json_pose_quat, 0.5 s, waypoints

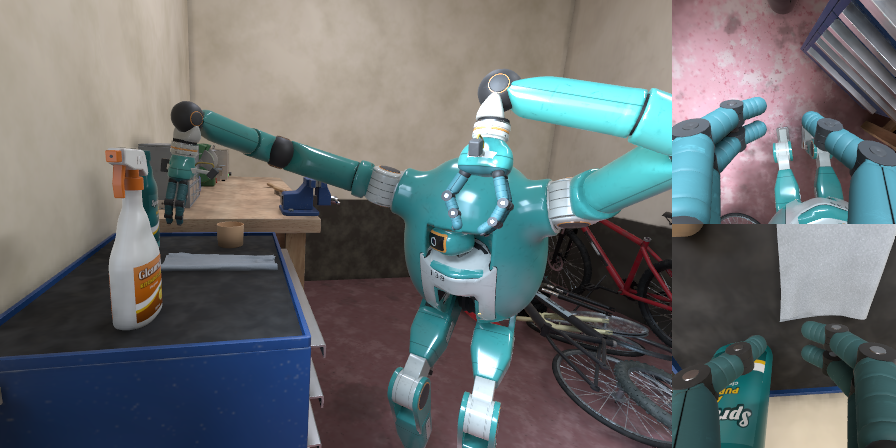R 544 -575 102, 9 -10 -99, 74 67 0, 30, tips 0 -24 146, 12 23 147, -12 23 147. L 441 86 166, 24 -4 -97, -12 -99 1, 30, tips 0 24 145, 12 -23 147, -12 -23 147. Camera 1120 220 289, -84 -50 -20, -52 85 5
{"right": {"position": [0.544, -0.575, 0.102], "rotation": [0.060, 0.403, 0.913, -0.028], "gripper": 0.030, "thumb": [0.000, -0.024, 0.146], "index": [0.012, 0.023, 0.147], "middle": [-0.012, 0.023, 0.147]}, "left": {"position": [0.441, 0.086, 0.166], "rotation": [0.011, 0.991, -0.059, 0.122], "gripper": 0.030, "thumb": [0.000, 0.024, 0.145], "index": [0.012, -0.023, 0.147], "middle": [-0.012, -0.023, 0.147]}}

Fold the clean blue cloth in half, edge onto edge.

{"right": {"thumb": [0.000, -0.023, 0.146], "middle": [-0.012, 0.022, 0.147]}, "left": {"position": [0.441, 0.143, 0.170], "rotation": [0.001, 0.994, -0.020, 0.106], "thumb": [0.000, 0.024, 0.146]}}
